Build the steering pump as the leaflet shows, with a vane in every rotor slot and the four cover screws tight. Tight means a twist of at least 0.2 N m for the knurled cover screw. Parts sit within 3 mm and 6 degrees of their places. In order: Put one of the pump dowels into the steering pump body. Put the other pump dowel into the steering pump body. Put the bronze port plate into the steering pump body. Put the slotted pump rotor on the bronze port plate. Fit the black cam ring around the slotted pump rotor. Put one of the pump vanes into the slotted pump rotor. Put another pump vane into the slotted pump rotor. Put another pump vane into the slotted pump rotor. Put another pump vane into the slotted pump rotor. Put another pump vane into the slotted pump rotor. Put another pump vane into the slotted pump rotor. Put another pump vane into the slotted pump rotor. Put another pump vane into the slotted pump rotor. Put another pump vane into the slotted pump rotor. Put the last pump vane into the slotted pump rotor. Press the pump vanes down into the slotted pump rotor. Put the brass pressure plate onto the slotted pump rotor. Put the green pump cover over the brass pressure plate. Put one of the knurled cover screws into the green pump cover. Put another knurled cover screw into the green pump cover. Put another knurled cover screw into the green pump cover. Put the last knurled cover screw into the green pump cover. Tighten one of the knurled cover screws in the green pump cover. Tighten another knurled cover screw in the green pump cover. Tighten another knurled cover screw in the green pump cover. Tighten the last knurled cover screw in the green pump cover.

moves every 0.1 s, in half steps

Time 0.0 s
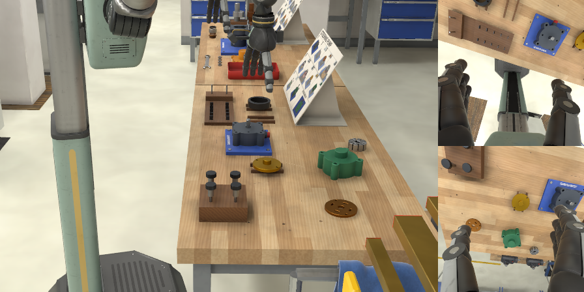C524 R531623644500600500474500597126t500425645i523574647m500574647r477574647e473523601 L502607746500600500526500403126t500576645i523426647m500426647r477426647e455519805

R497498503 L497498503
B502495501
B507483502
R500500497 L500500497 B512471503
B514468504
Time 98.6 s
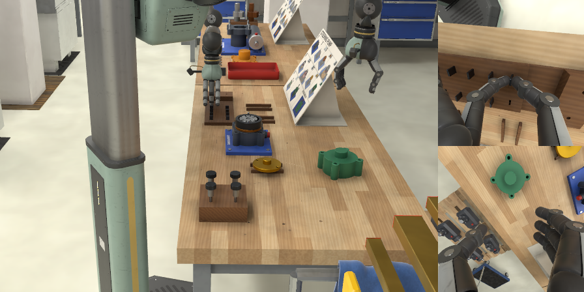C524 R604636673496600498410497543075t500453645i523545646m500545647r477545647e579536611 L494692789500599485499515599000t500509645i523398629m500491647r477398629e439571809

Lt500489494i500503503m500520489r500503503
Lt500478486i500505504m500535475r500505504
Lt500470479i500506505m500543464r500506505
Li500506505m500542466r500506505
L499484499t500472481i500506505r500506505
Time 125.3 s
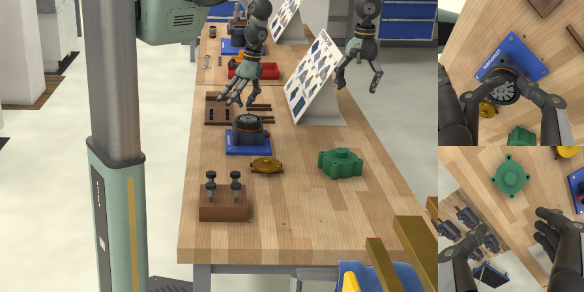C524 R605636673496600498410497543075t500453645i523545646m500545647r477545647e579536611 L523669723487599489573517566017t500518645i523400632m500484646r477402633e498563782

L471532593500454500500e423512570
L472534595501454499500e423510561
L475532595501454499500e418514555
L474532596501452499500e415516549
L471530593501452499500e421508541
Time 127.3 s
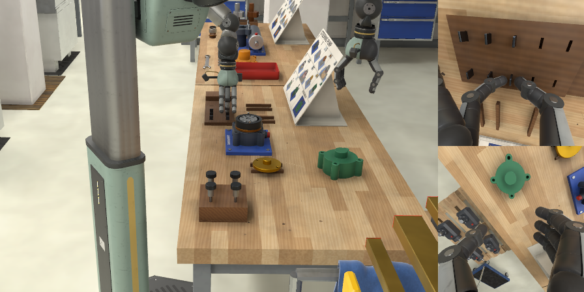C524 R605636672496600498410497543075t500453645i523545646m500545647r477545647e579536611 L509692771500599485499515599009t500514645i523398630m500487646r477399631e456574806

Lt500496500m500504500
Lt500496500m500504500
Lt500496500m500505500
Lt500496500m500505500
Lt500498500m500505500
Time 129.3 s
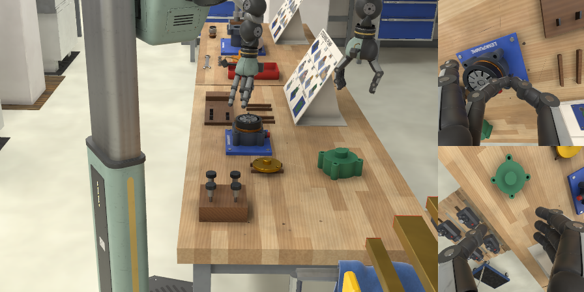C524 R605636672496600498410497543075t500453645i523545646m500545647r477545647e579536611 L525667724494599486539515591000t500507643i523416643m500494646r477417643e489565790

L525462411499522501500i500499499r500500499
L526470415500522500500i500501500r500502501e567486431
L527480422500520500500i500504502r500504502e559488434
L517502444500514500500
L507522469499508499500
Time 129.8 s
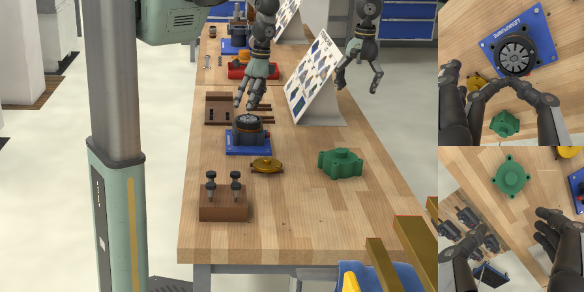C524 R605637672496600498410497543075t500453645i523545646m500545647r477545647e579536611 L531663704491599488554515583000t500507643i523419644m500494646r477419644e505563773

L501534489499504499500
L499536501i500502501r500502501
L498522504
L496506501
hold
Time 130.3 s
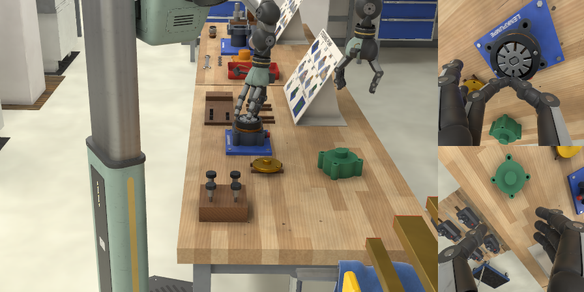C524 R605636672496600498410497543075t500453645i523545646m500545647r477545647e579536611 L532669704492599487555515582000t500507643i523421645m500494646r477421645e506568771

hold
L497500500
L496504504497498500500
L494508505
L494510505497498500500
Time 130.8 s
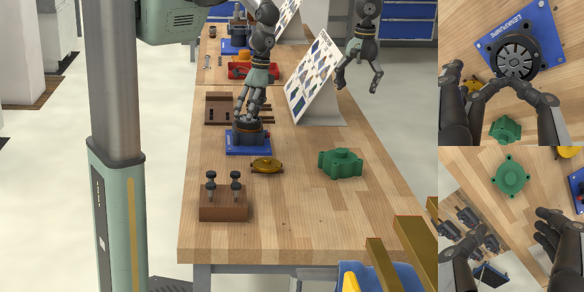C524 R605636672496600498410497543075t500453645i523545646m500545647r477545647e579536611 L531671704492599486554516583000t500507643i523421645m500494646r477421645e505569772

L496510501
L497510500
L496508498
hold
L496500501
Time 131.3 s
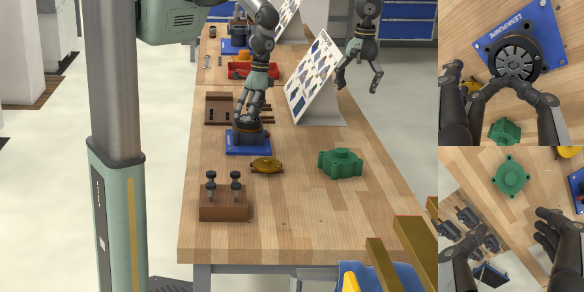C524 R605636672496600498410497543075t500453645i523545646m500545647r477545647e579536611 L531673704492599485553517583000t500507643i523421645m500494646r477421645e504570772

hold
hold
Lt500477487m500536474
Lt500491496m500516492
Lt500501500m500501500
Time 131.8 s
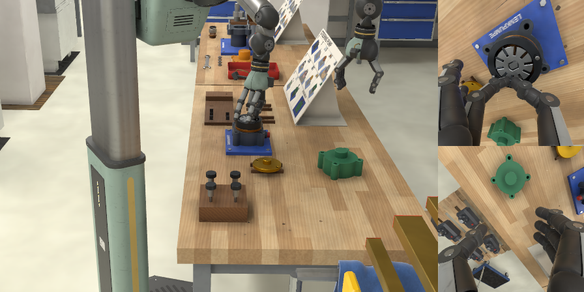C524 R605636672496600498410497543075t500453645i523545646m500545647r477545647e579536611 L531673704492599485553517583000t500508644i523421645m500493646r477421645e504570772

Lm500499500
Lt500500499
Lt500500499m500500499
Lt500502499m500499499
Lt500507500i500493496m500494499r500493496
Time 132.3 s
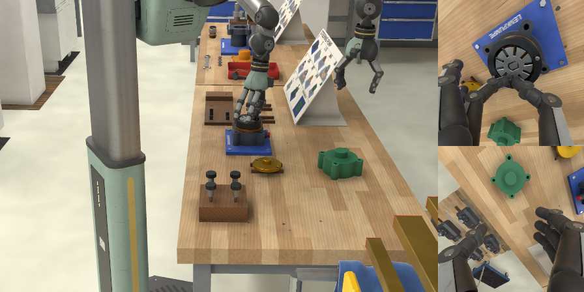C524 R605636672496600498410497543075t500453645i523545646m500545647r477545647e579536611 L531673704492599485553517583003t500510643i523421645m500490646r477421645e504570772

Lt500509501i500486492m500492500r500486492
Lt500507502i500483489m500494501r500483489
L497496500i500487491r500487491
L497482500i500489492r500489492
L496466504t500503501i500493494r500493494
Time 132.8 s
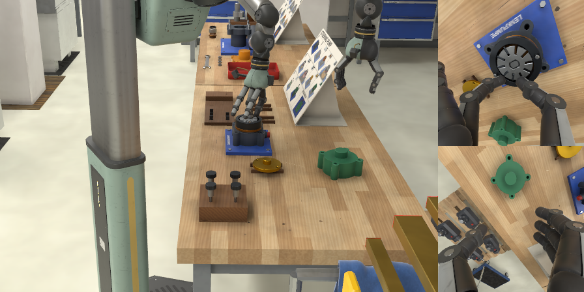C524 R605636672496600498410497543075t500453645i523545646m500545647r477545647e579536611 L531670704492599485553517583016t500517645i523401632m500483647r477400632e504570773

L483470523500494500500t500501500
L468484548500488500500i500498498m500501500r500499499
L457498571500482500500e447492564
L452510587500478500500r500497498e434492570
L447516593500478500500r500496496e423500570
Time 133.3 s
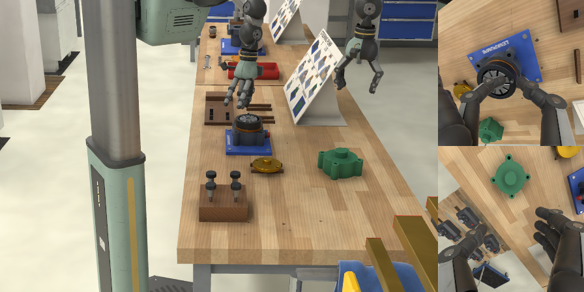C524 R605636672496600498410497543075t500453645i523545646m500545647r477545647e579536611 L522669721494599484540517590016t500518645i523398629m500484647r477399631e493566786

L446516589501478501500r500498498
L444516588501478501500
L444518588501478499500
L446518589501478499500
L447516591501478501500e409494539
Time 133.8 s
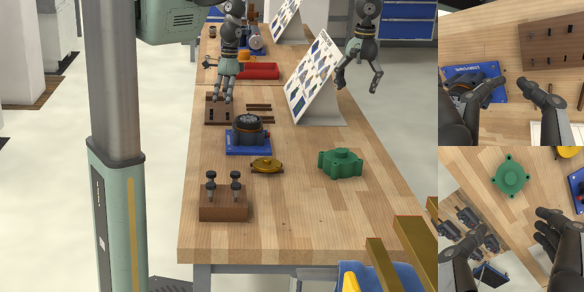C524 R605636672496600498410497543075t500453645i523545646m500545647r477545647e579536611 L508674746497599484520516597016t500518645i523398629m500484647r477398629e468567803

L447516591501478501500e411490532
L447520588501478499500e409494525
L450528582501478499500e418500517
L456534574501480501500
L470542551501486501500
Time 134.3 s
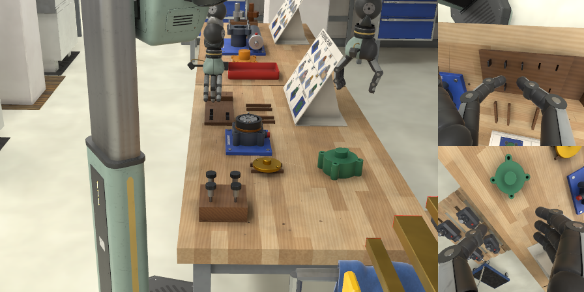C524 R604636673496600498410497543075t500453645i523545646m500545647r477545647e579536611 L495682769500599485501515599016t500518645i523398629m500484647r477398629e444566809

L485552525
L495550510501498499500
L499542501
L500524497
L497508497
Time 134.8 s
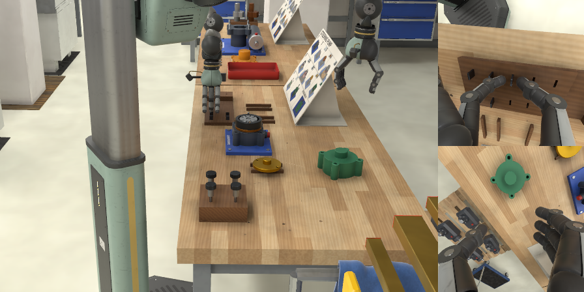C524 R605636673496600498410497543075t500453645i523545646m500545647r477545647e579536611 L494692771500599485499515599016t500518644i523398629m500484647r477398629e444572808

L499500499
Lt500500501
Lm500501500
Lt500497501m500505500
Lt500496500
L499500499t500495500m500505500
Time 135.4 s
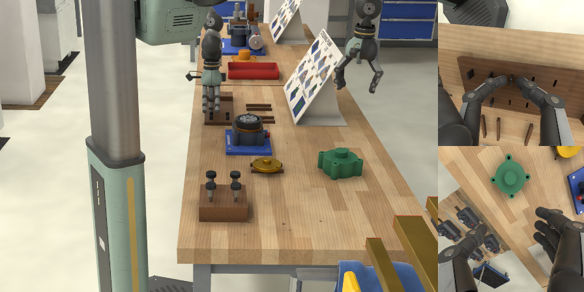C524 R605636673496600498410497543075t500453645i523545646m500545647r477545647e579536611 L494692771500599486499514599010t500516645i523398629m500488647r477398629e444572808

Lt500495500m500505500
Lt500495500m500505500
Lt500495500m500505500
L499498499t500495500m500504500
Lt500491496i500502502m500516492r500502502
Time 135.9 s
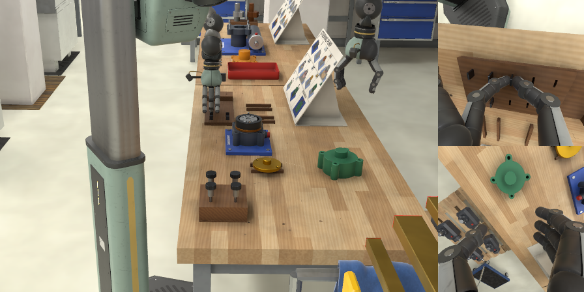C524 R604636672496600498410497543075t500453645i523545646m500545647r477545647e579536611 L494692771500599485499515599000t500510645i523398629m500492648r477398629e444572808

Lt500480488i500505504m500533478r500506505
Lt500470479i500506505m500544462
Lt500471480i500506505m500543464r500506505
Lt500471481i500506505m500544464r500506505
Li500507505m500544463r500507505
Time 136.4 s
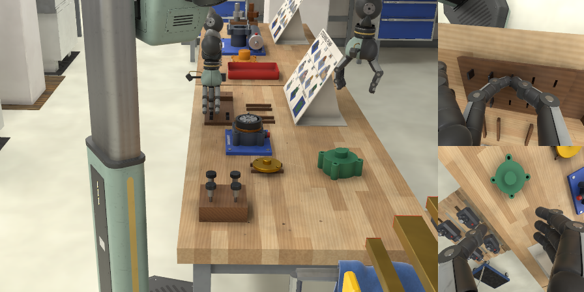C524 R604636673496600498410497543075t500453645i523545646m500545647r477545647e579536611 L494692771500599485499515599000t500507643i523405635m500494646r477405635e444572808

L500498497i500507504r500507505
Li500507504
Li500507504r500505503
Li500507504r500503502
Li500507504
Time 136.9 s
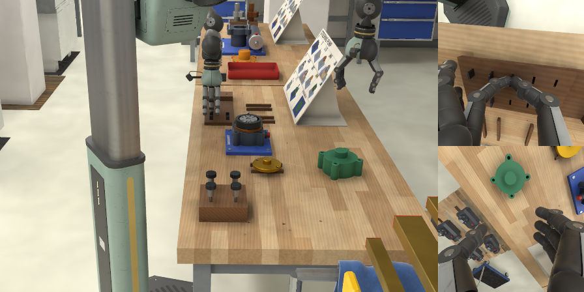C524 R605636673496600498410497543075t500453645i523545646m500545647r477545647e579536611 L494692771500599485499515599000t500507643i523416642m500494646r477413641e444572808

L499490499t500472482i500507503r500502501
L499470499r500501500
L503456489
L514454471499498501500r500502501
L528458451r500504502e543488497
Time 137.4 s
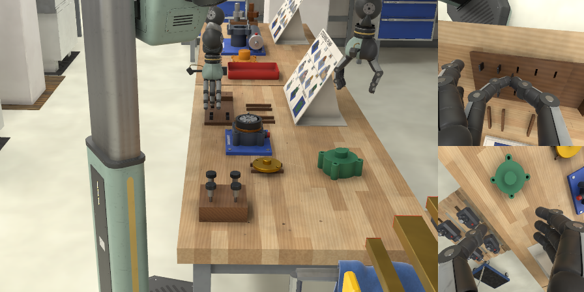C524 R604636673496600498410497543075t500453645i523545646m500545647r477545647e579536611 L496685768500599485498515599000t500507643i523423645m500494646r477415642e444569809

L542462430e567492491
L547466420e576498486
L548468416500498500500r500503501e580504479
L548470416e584504473
L550472418500498500500e587502468
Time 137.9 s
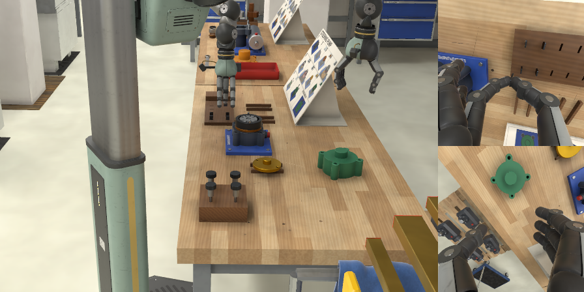C524 R605636672496600498410497543075t500453645i523545646m500545647r477545647e579536611 L509675747500599485497515599000t500507643i523423645m500494646r477421644e464568804

L547472418r500502501
L548470413500498500500
L547470415
L547472420500498500500
L547472420e574496444
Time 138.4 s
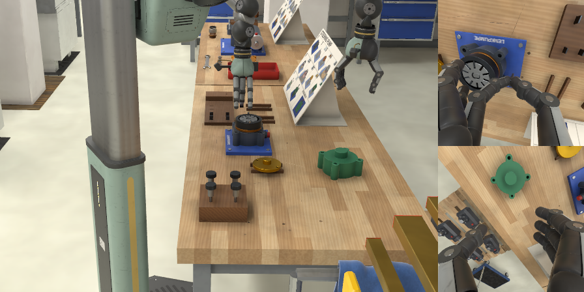C524 R605636672496600498410497543075t500453645i523545646m500545647r477545647e579536611 L522668724500599485495515599000t500507643i523423645m500494646r477422645e486569792

L545474419e571490441
L541480429
L531496448499498499500
L520514471
L508528490
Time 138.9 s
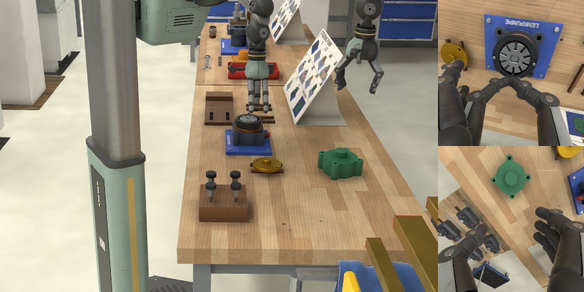C524 R605636672496600498410497543075t500453645i523545646m500545647r477545647e579536611 L533666707501599485494515599000t500507643i523423645m500494646r477422645e500569779

L497528500
L496514501
hold
hold
hold
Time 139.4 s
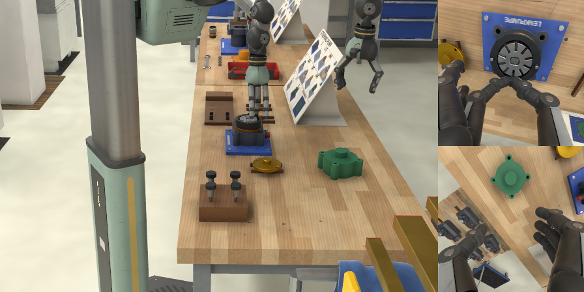C524 R605636672496600498410497543075t500453645i523545646m500545647r477545647e579536611 L533670707501599485494515599000t500507643i523423645m500494646r477422645e500572778

L496502501
L493504501497500500500
L494506503
L496508501
L497510500
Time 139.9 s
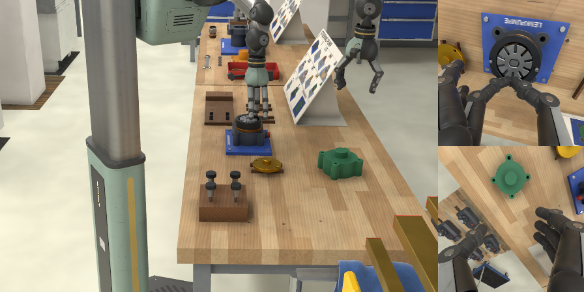C524 R605636672496600498410497543075t500453645i523545646m500545647r477545647e579536611 L532671707501599483494517598000t500507643i523423645m500494646r477422645e499573779

L499508499
L497504500
hold
hold
hold
hold
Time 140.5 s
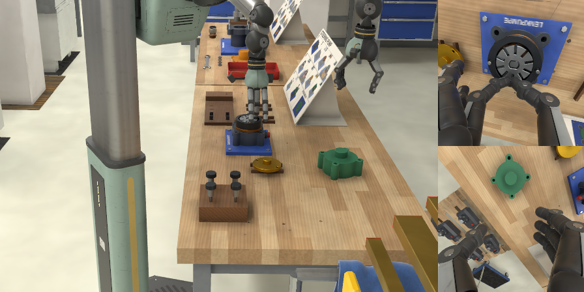C524 R605636672496600498410497543075t500453645i523545646m500545647r477545647e579536611 L532673707501599483494517598000t500507643i523423645m500494646r477422645e499574778

Lm500545462
L496500501
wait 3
Lt500484491m500529482
Lt500498499m500503499
Lt500501500m500500501
Lm500499500
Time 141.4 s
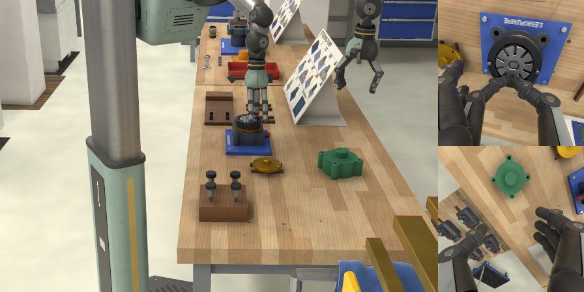C524 R605636672496600498410497543075t500453645i523545646m500545647r477545647e579536611 L532673707501599483494517598000t500509644i523423645m500492648r477422645e499574779

Lt500500499
Lt500501500m500500499
Lt500504500i500498499m500497499r500498499
Lt500509501i500488494m500492499r500487493
Lt500509500i500486492r500481489
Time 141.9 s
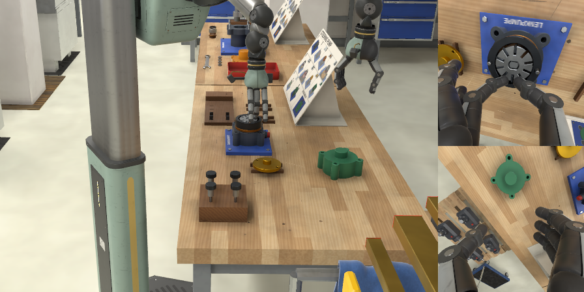C524 R605636672496600498410497543075t500453645i523545646m500545647r477545647e579536611 L532673707501599483494517598010t500514644i523416642m500487646r477415642e499574779

Lt500505500i500483490m500495500r500482488
Lt500503501i500486490r500488491
Lt500502501i500490492r500493494
L497488503i500494495r500495496
L497466503t500502501
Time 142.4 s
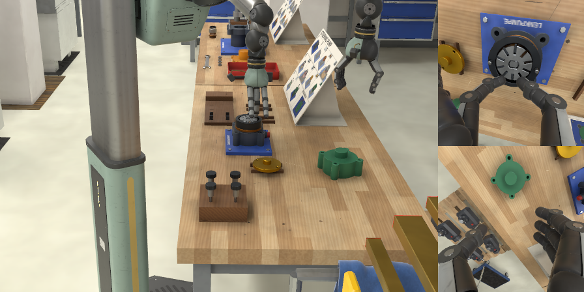C524 R605636672496600498410497543075t500453645i523545646m500545647r477545647e579536611 L532671707501599483494517598017t500518645i523399630m500484646r477398630e499573779

L495454510t500500501
L489462523t500499500
L476482545500502500500t500499500
L465500572e451488550
L457514587500502500500e438490556
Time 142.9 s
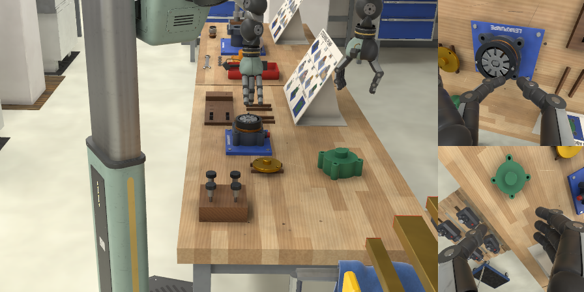C524 R605636672496600498410497543075t500453645i523545646m500545647r477545647e579536611 L528665717501599484495516599017t500518645i523398629m500484646r477398629e492568788

L457522590500502500500e432498553
L458526591500502500500e430502547
L460528590501502501500e431498543
L460530590503502500500
L461530591501502499500
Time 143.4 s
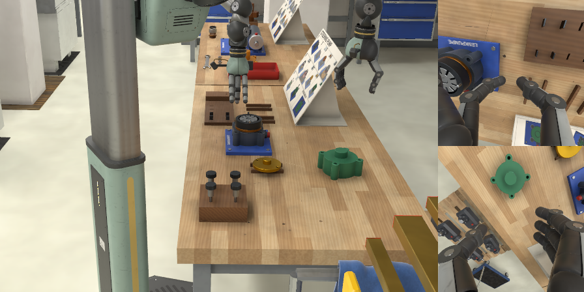C524 R605636672496600498410497543075t500453645i523545646m500545647r477545647e579536611 L516673745500599485498515599016t500518645i523398629m500484646r477398629e472567801

L460532590500502500500
L463538584500502500500
L471546566501502499500
L484552539
L491554514e509524492
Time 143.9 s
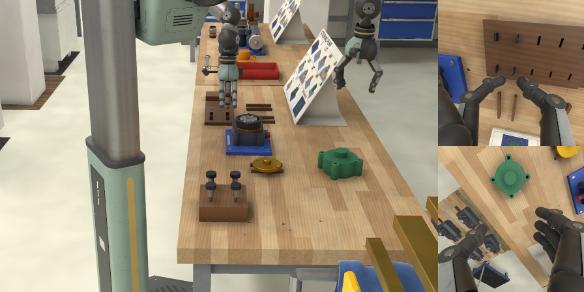C524 R604636673496600498410497543075t500453645i523545646m500545647r477545647e579536611 L509686762500599484499516599016t500518645i523398629m500484646r477398629e458571806

L497548503
L499534499
L497516497
hold
hold
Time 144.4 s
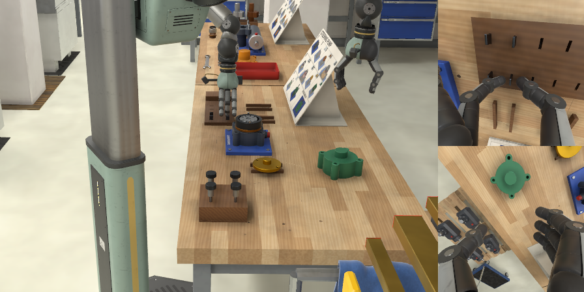C524 R605636672496600498410497543075t500453645i523545646m500545647r477545647e579536611 L509692762500599485499515599016t500518645i523398629m500484646r477398629e459574805

hold
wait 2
L501498499
hold
L500500497
hold
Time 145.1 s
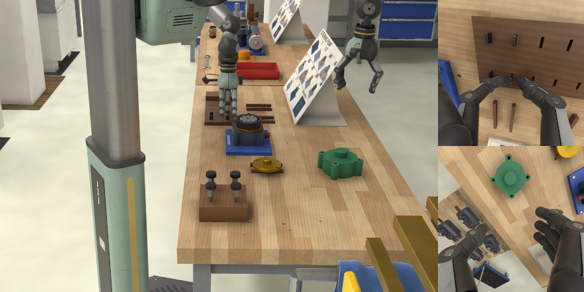C524 R605636672496600498410497543075t500453645i523545646m500545647r477545647e579536611 L510692762500599485499515599016t500518645i523398629m500484646r477398629e460574804

hold
Lt500497500m500502500
L496498498t500495500m500504500
Lt500495500
Lt500495500m500504500
Lt500495500m500504500
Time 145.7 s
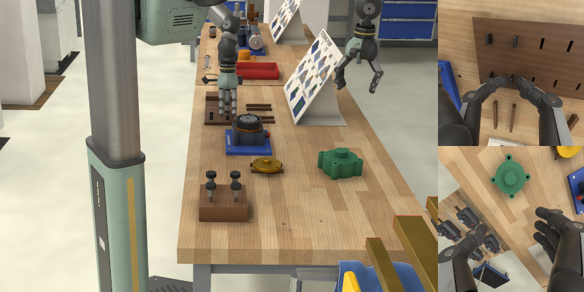C524 R605636672496600498410497543075t500453645i523545646m500545647r477545647e579536611 L509692762500599485499515599006t500512645i523398629m500488646r477398629e460574805

Lt500495500m500504500
Lt500495500m500504500
Lt500496500m500504500
Lt500494497m500509496
Lt500483490i500504504m500527484r500504503
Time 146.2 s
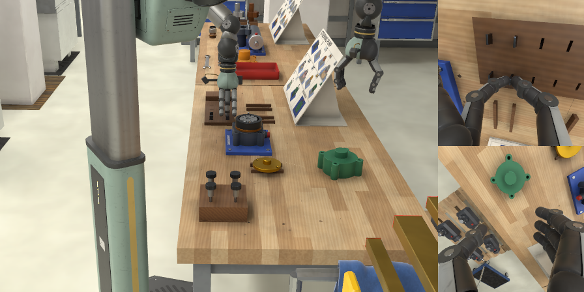C524 R605636672496600498410497543075t500453645i523545646m500545647r477545647e579536611 L509692762500599485499515599000t500508645i523398629m500492646r477398629e459574805

L499496499t500472482i500506505m500540470r500506505
L499478499t500470479i500506505m500542466r500506505
L502458493500498500500t500471480i500506505m500542466r500506505
L510448472500490500500i500506505r500506505
L520448447500480500500t500472481i500507505m500543466r500507505
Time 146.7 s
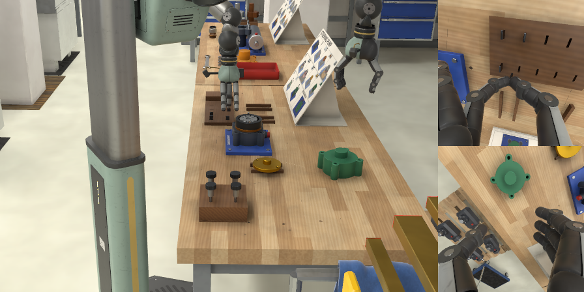C524 R604636673496600498410497543075t500453645i523545646m500545647r477545647e579536611 L511683758502599485494515599000t500506643i523407637m500492645r477407637e459571805

L529452425501474501500r500507504e547492487
L533458414501470501500e565496477
L536460408500466500500i500504502r500505503
L537460407500466500500i500504503r500507504
L536460408499466501500i500505503r500507504
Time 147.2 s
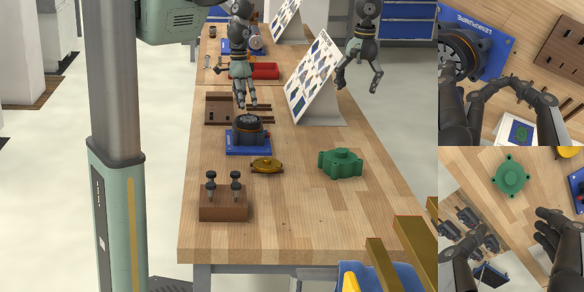C524 R605636672496600498410497543075t500453645i523545646m500545647r477545647e579536611 L521672734505599486465515592000t500506643i523413641m500493646r477417643e474571799

L536458411500466500500
L536462411500466500500i500499499e578498446
L537468413500468500500i500500499e575496443
L531482429500474500500i500501500r500501500e559504446
L520500450499482499500i500503502e536512462
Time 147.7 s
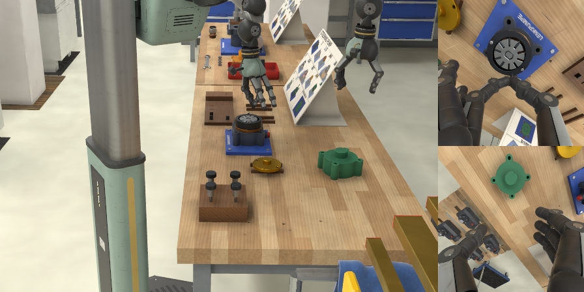C524 R605636672496600498410497543075t500453645i523545646m500545647r477545647e579536611 L531665712509599488440514579000t500506643i523417643m500493646r477421645e494571785

L507520475499490499500i500505502r500501500
L500532494i500504502r500502501
L497522503
Li500502501
hold
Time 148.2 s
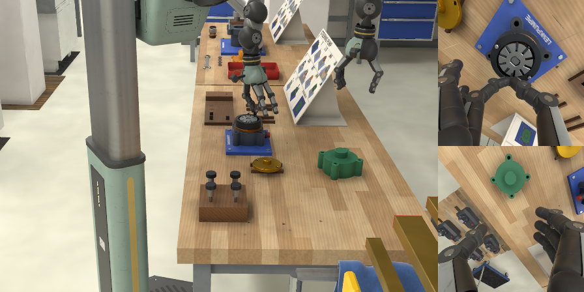C524 R605636672496600498410497543075t500453645i523545646m500545647r477545647e579536611 L531670711509599488438515577000t500506643i523421645m500493646r477423645e495575782

hold
L496500501499500501500
L493500504497500500500
L493498504497500500500
hold
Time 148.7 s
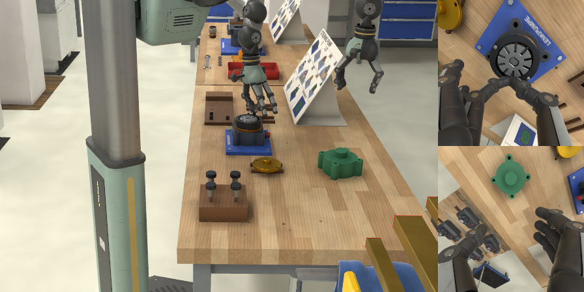C524 R605636672496600498410497543075t500453645i523545646m500545647r477545647e579536611 L531670711509599487438516577000t500506643i523422645m500493646r477423646e494576783

hold
hold
hold
L497502500
L494506500499500501500
L494508500
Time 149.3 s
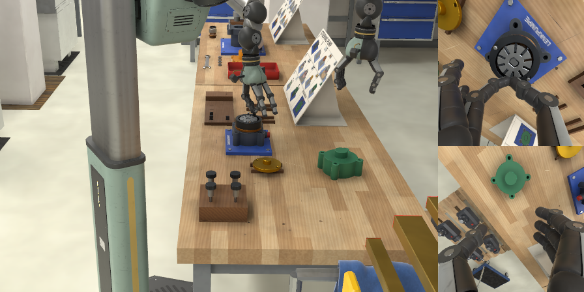C524 R605636672496600498410497543075t500453645i523545646m500545647r477545647e579536611 L531670711508599486438516577000t500506643i523422645m500493646r477423646e494576783

L497508500
L499508499
L497508500
hold
L499500501
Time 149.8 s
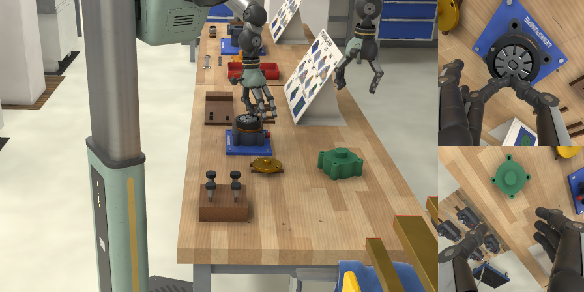C524 R605636672496600498410497543075t500453645i523545646m500545647r477545647e579536611 L531673711508599486438516577000t500506643i523422645m500493646r477423646e494578783

hold
hold
hold
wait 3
L496498501t500473482m500543465
hold
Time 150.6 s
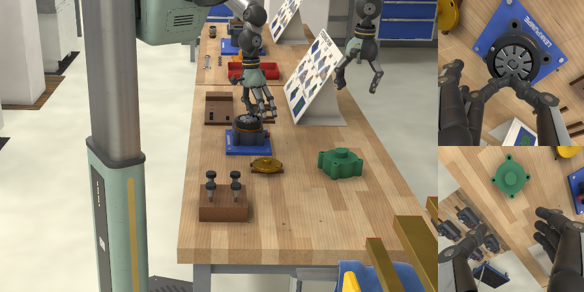C524 R605636672496600498410497543075t500453645i523545646m500545647r477545647e579536611 L530673711508599486438516577000t500506643i523422645m500493646r477423646e494577783

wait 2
Lt500485492m500525485
Lt500499500m500501500
Lt500501500m500499500
hold
Lt500501499m500501499
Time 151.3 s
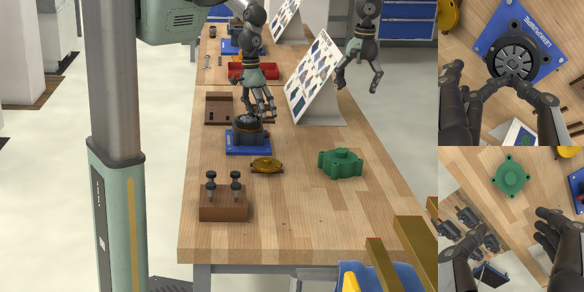C524 R605636672496600498410497543075t500453645i523545646m500545647r477545647e579536611 L530673711508599486438516577001t500508644i523422645m500490646r477423646e494577783

Lm500500499
Lt500505499i500498499m500496499r500498499
Lt500509500i500487493m500493500r500487493
Lt500509501i500486492r500486492
Lt500506501i500486492m500497501r500486492
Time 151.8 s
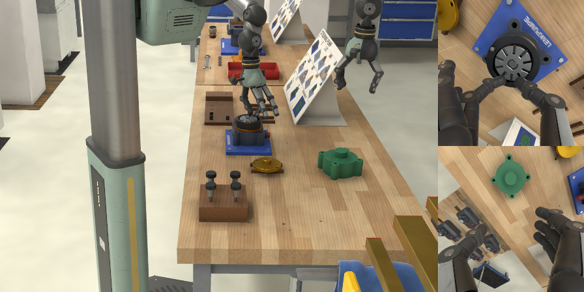C524 R605636672496600498410497543075t500453645i523545646m500545647r477545647e579536611 L530673711508599486438516577015t500516644i523411639m500484646r477411639e494577783

L499488501i500488491r500487491
L499470501t500501501i500490492r500489492
L489464512499504499500i500493494r500493494
L473476533500512500500i500495496r500496496
L457492557501520499500r500498498
